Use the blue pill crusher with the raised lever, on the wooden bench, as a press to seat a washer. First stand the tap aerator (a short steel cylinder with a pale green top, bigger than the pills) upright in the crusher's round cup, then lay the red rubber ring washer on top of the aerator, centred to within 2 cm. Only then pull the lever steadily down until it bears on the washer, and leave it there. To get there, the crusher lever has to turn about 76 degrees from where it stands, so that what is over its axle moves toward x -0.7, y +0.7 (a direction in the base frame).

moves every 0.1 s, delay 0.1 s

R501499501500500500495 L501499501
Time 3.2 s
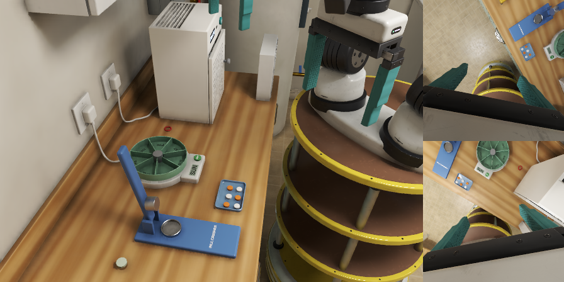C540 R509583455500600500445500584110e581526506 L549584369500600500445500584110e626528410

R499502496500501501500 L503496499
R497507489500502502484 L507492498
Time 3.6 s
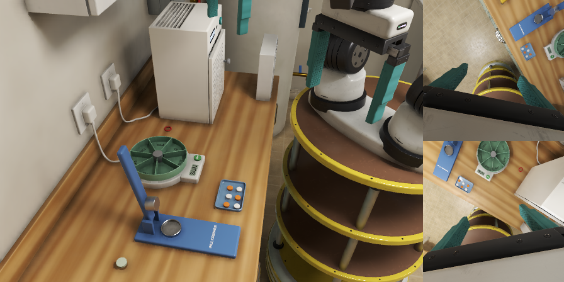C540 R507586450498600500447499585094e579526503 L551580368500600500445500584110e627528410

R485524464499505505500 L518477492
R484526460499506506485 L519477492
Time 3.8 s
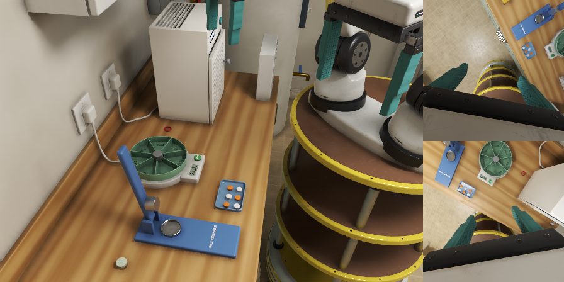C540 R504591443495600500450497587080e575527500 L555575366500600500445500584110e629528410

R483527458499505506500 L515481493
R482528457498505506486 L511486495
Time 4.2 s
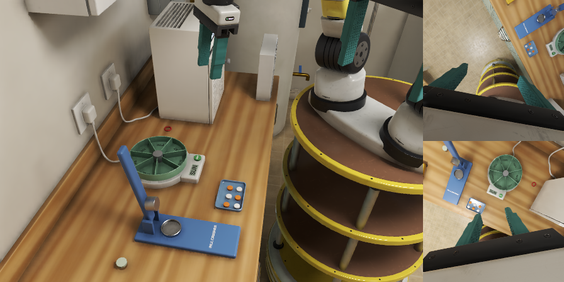C540 R496604424487599500458495591051e566530488 L560569363500600500445500584110e630528410

R482527458498505507500
R482527457498505507500
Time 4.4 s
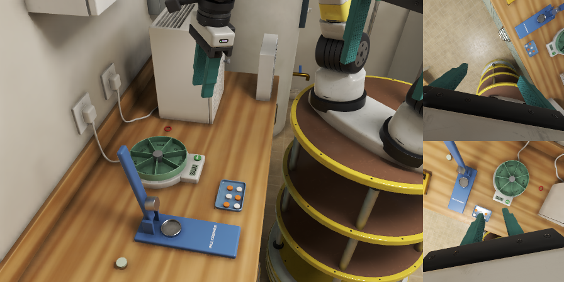C540 R492610414482598499462494592040e561533481 L560568363500600500445500584110e630528410

R482527457498505506500
R482527457498505506500
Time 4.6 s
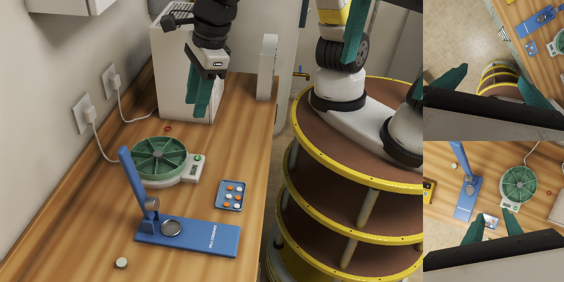C540 R489615407479598499465493594040e559535477 L560568363500600500445500584110e630528410

R482527458497505507500
R482528458497505507500
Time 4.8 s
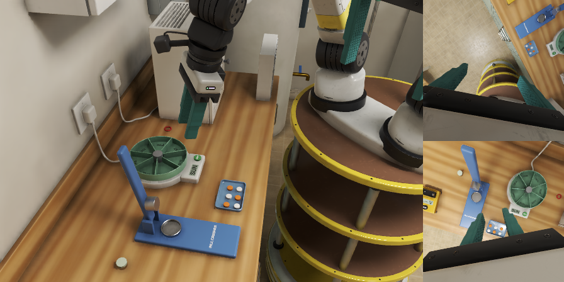C540 R484623395474596499470493595040e554541465 L560569363500600500445500584110e630528410

R481528459497506506500
R481528459497506506500
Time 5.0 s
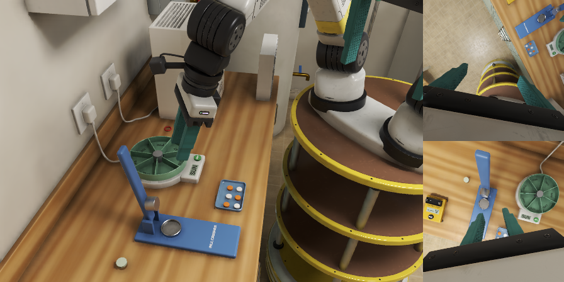C540 R481627388471596498473493596040e553544461 L560568363500600500445500584110e630528410

R479529461498505507500
R478530462497505507500
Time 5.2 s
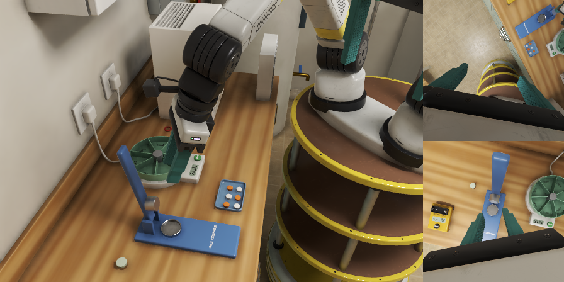C540 R475636377466594499479494598040e549554448 L560569363500600500445500584110e630528410

R476533465497505507500
R475535469497505507500
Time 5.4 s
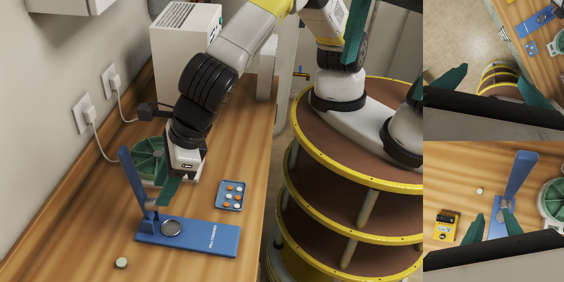C540 R470643369461592498483495598040e547562440 L560569363500600500445500584110e630528410

R473537474496505506500
R472539480496505506500
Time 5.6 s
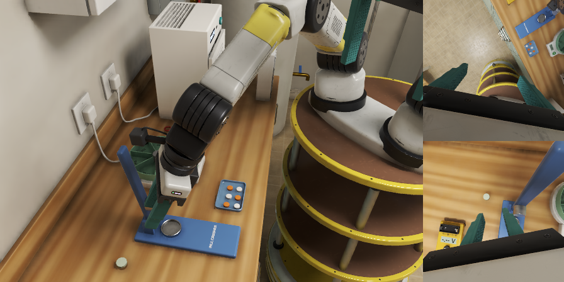C540 R465652362458591498488496599040e544571434 L560569363500600500445500584110e630528410

R472539487497504506500
R475537494497503506500
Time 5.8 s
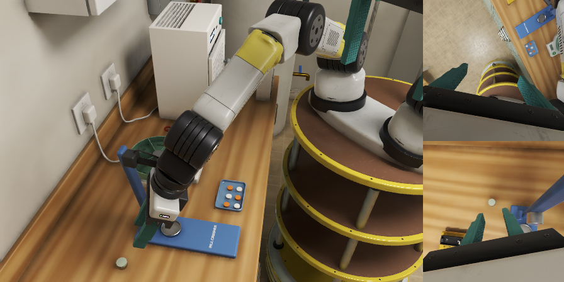C540 R459661359454589498491498600040e542581429 L560569363500600500445500584110e630528410

R479529499497502504500
R485520501498502503500
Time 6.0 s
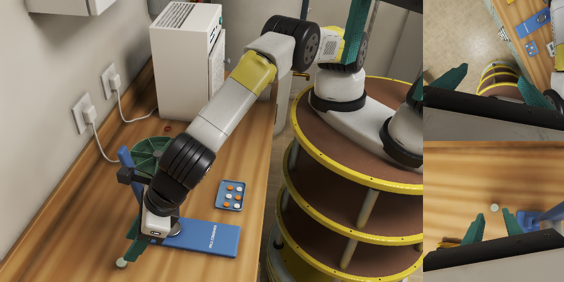C540 R454668358452588497493499600040e540586428 L560569363500600500445500584110e630528410

R491511502
hold
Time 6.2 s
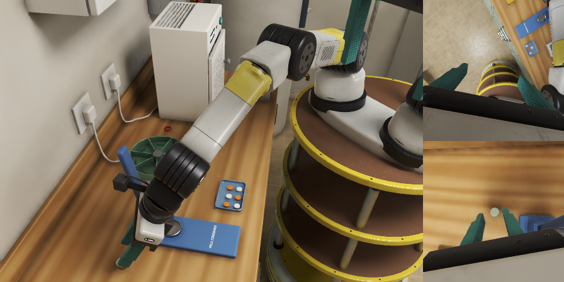C540 R452671358451587497494500600040e540588427 L560569363500600500445500584110e630528410

hold
R501499501
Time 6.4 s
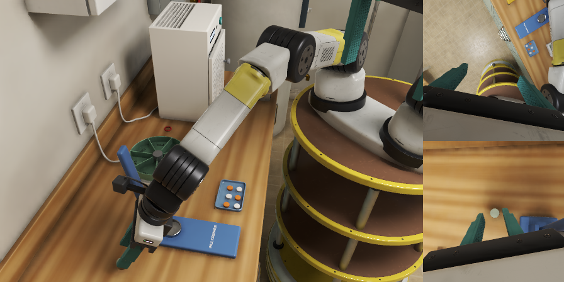C540 R452671358450587497494500600040e539589427 L560568363500600500445500584110e630528410

hold
hold
R501499503 L501499503
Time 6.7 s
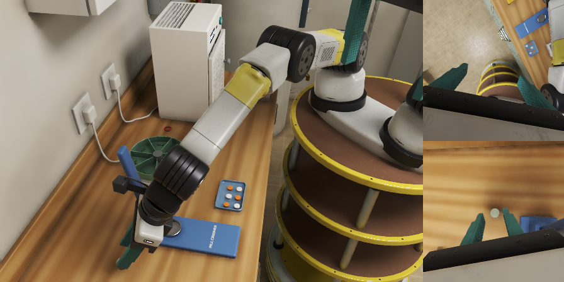C540 R452671358450587497494500600040e539589427 L560569363500600500445500584110e630528410

hold
hold
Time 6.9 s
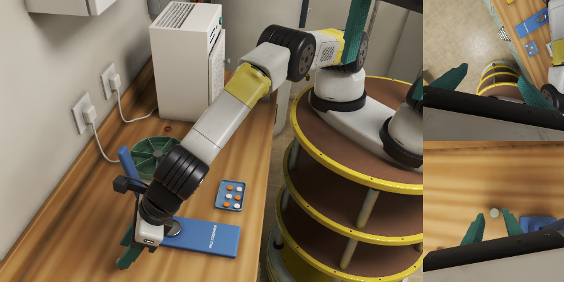C540 R452671358450587497494500600040e539589427 L560568364500600500445500584110e630528410

R501499501
hold
R501500501
R498504502
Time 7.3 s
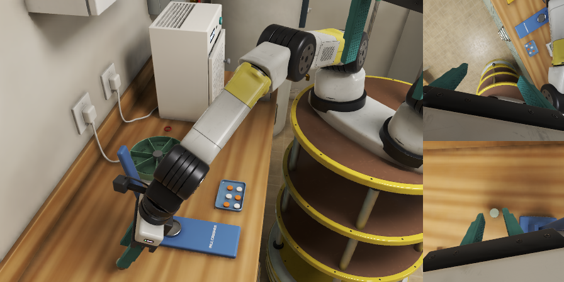C540 R452671358450587497494500600040e539589427 L560568364500600500445500584110e630528410

R495509502
R493513501
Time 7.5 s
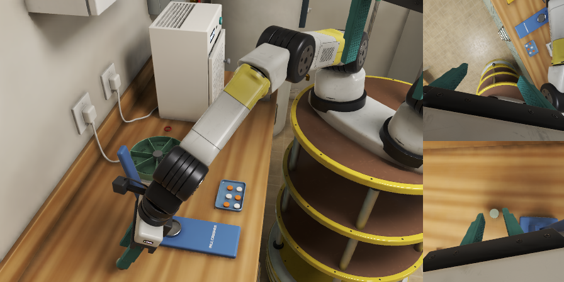C540 R451672359450587497494500600040e539589427 L560568364500600500445500584110e630528410

R493512501
R494510502
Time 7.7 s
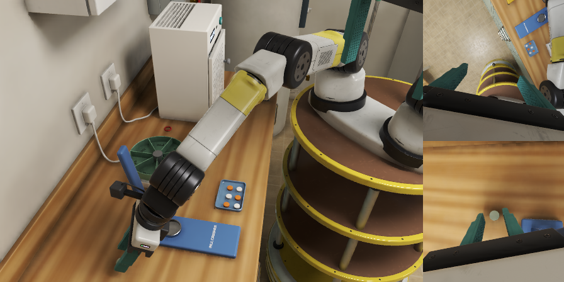C540 R449676358450587497494500600040e537594426 L560568363500600500445500584110e630528410

R496507501
hold
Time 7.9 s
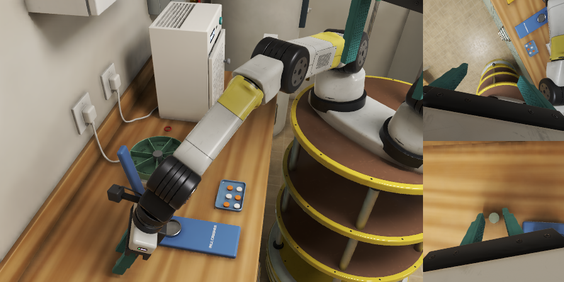C540 R448678358450587497494500600040e537595426 L560568363500600500445500584110e630528410

hold
hold
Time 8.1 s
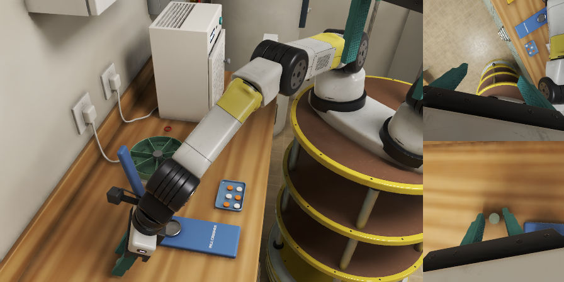C540 R448678358450587497494500600040e537597426 L560568363500600500445500584110e630528410

R501499502500500500477
hold
hold
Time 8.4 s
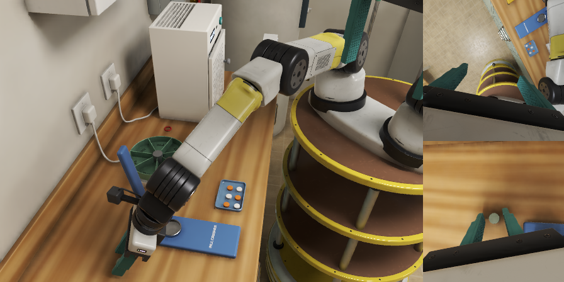C540 R448678358450587497494500600040e537597426 L560568364500600500445500584110e630528410

hold
hold
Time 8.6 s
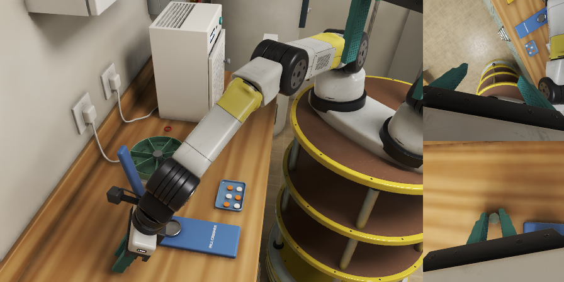C540 R448678358450587497494500600021e537597426 L560568363500600500445500584110e630528410

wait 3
R503492501
R507485501500501500500
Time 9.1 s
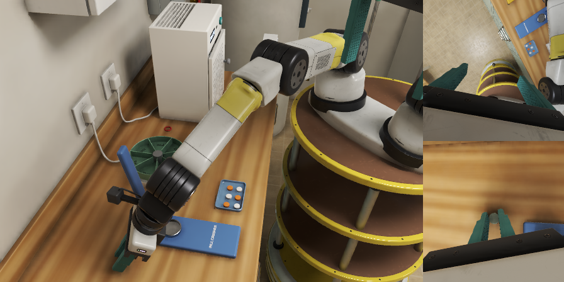C540 R448678358450587497494500600021e537596426 L560568363500600500445500584110e630528410

R512482500500504500500
R517486500500506500500
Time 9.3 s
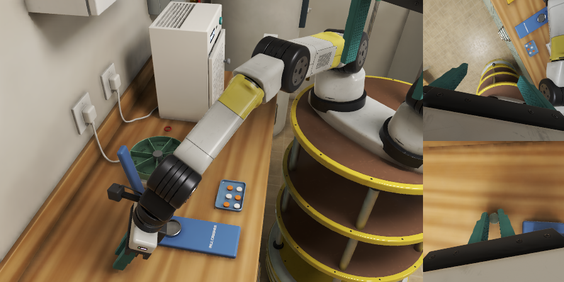C540 R449675358450587497494500600021e538594426 L560568364500600500445500584110e630528410

R521492502500509499500
R525497505501512499500
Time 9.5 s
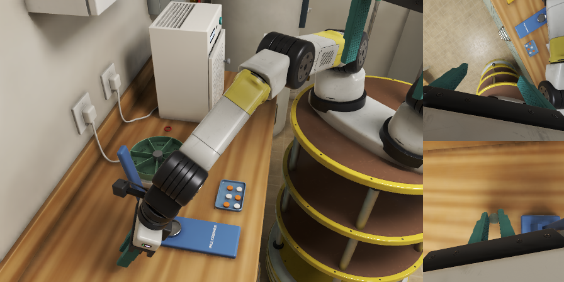C540 R453672358450587500501500600021e541591425 L560568364500600500445500584110e630528410

R529497511500514499500
R532495519500515500500
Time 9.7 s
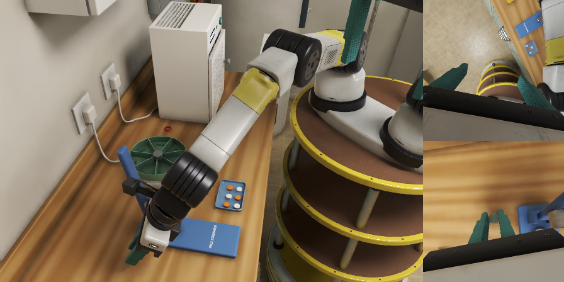C540 R459672359451587505511500599021e545587423 L560568363500600500445500584110e630528410

R530494526500516500500
R526495530500516500500
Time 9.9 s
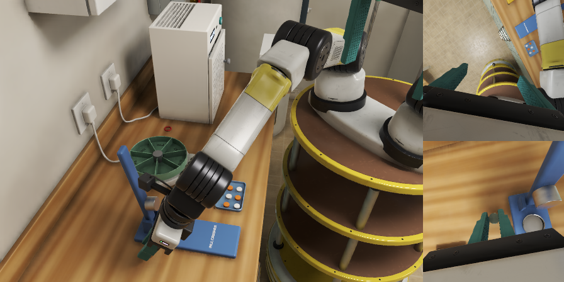C540 R464671362452587509519500598021e548584423 L560568363500600500445500584110e630528410

R518496533500515500500e508482506
R511497533501512500500e503485507
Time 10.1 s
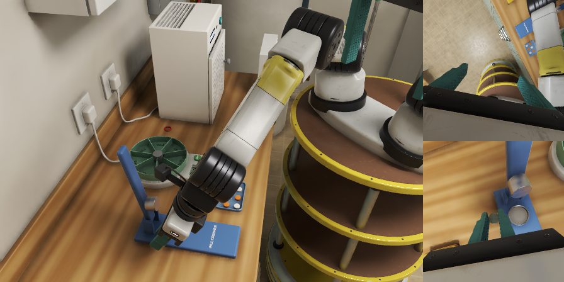C540 R471670370453587516533501594021e553575425 L560568363500600500445500584110e630528410

R505499529501509500500
R503500520501506501500
